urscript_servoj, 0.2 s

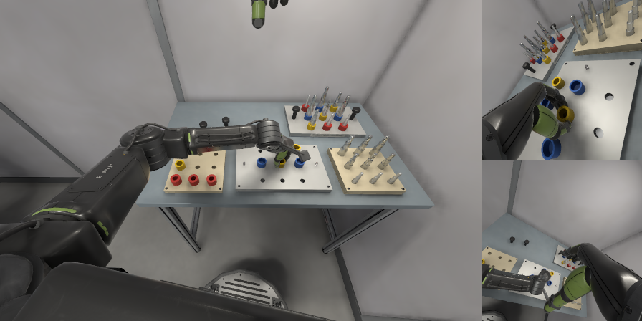R joints 140 7 -88 76 -79 97 -111, 424 42 495, 0 0 -100, 100 0 0, 96, tips 15 -12 123, 21 106 124, 4 106 125, -13 107 122, -28 104 102. L joints 71 15 -85 88 44 -64 52, 530 -56 43, 0 -1 -100, -88 47 -1, 27, tips 14 -24 124, 25 -67 125, 6 -66 125, -10 -43 56, -22 -42 51. Torso joints 436. Base. Camera 98 14 550, 62 12 -77, 18 -98 0
servoj([2.4401, 0.1237, -1.5277, 1.3191, -1.3737, 1.6929, -1.9293]) # right
rq_move(0) # right
set_thumb([0.015, -0.012, 0.123]) # right
set_index([0.021, 0.106, 0.124]) # right
set_middle([0.004, 0.106, 0.125]) # right
set_ring([-0.013, 0.107, 0.122]) # right
set_little([-0.028, 0.104, 0.102]) # right
servoj([1.2470, 0.2593, -1.4817, 1.5412, 0.7648, -1.1172, 0.8992]) # left
rq_move(183) # left
set_thumb([0.014, -0.024, 0.124]) # left
set_index([0.025, -0.067, 0.125]) # left
set_middle([0.006, -0.066, 0.125]) # left
set_ring([-0.010, -0.043, 0.056]) # left
set_little([-0.022, -0.042, 0.051]) # left
set_torso([0.436])
set_base([0.000, 0.000, 0.0000])

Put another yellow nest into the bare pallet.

servoj([1.2508, 0.2624, -1.4789, 1.5466, 0.7697, -1.1228, 0.8978]) # left
rq_move(219) # left
set_thumb([0.014, -0.026, 0.124]) # left
set_index([0.025, -0.066, 0.125]) # left
set_ring([-0.011, -0.042, 0.056]) # left
set_base([0.000, 0.000, -0.0002])
